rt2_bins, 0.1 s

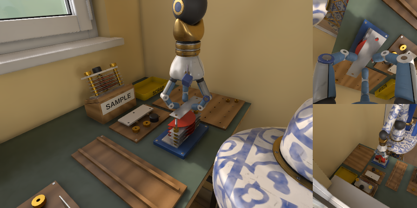R 364 -40 106, 0 0 -100, 100 0 0, 39, tips 0 -28 133, 23 14 132, -23 14 132. Base. Camera 149 348 365, 56 -67 -49, -78 -62 -5

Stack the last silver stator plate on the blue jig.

0 128 129 126 128 128 128 192 128 128 128 128 128 128 128 128 128 128 128 128
